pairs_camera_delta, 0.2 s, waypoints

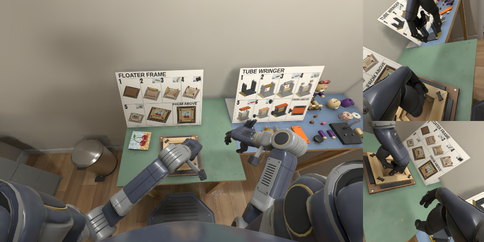R 230 111 635, 0 55 84, -61 -66 43, 38, tips 15 20 124, 24 73 125, 7 73 125, -10 40 66, -21 39 59. L 54 163 662, 0 55 84, -63 65 -43, 0, tips 21 -45 80, 17 -49 125, 6 -43 74, -10 -40 66, -22 -39 60. Base. Camera 710, 0 -55 -84

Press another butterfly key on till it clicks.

R: position x=+0 y=+0 z=+0 thumb thumb_x=+0 thumb_y=+0 thumb_z=+0 index index_x=+0 index_y=+0 index_z=+0 middle middle_x=+0 middle_y=+1 middle_z=+0 ring ring_x=+0 ring_y=+0 ring_z=+0 little little_x=+0 little_y=+0 little_z=+0 | L: position x=-1 y=-33 z=+21 rotation rx=+0.1 ry=+0.0 rz=-0.1 thumb thumb_x=+0 thumb_y=+0 thumb_z=+0 index index_x=+0 index_y=+1 index_z=+0 middle middle_x=+0 middle_y=+0 middle_z=+0 ring ring_x=+0 ring_y=+0 ring_z=+0 little little_x=+0 little_y=+0 little_z=+0 | base forward=+0 left=+0 turn_left=+0.0
